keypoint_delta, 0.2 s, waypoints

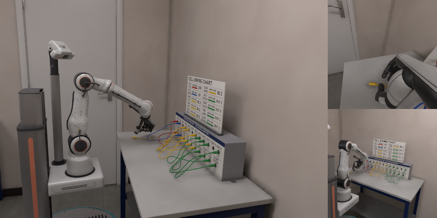R -163 524 1664, -38 91 17, 42 0 91, 9, tips 25 45 155, 25 88 157, 9 62 105, -14 57 94, -30 55 84. Base. Camera 573, 1 20 98, 100 -4 0

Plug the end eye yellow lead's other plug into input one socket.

R499504501498499500498499500t500500500i500500500m500500500r500500500l501500500 B500500500
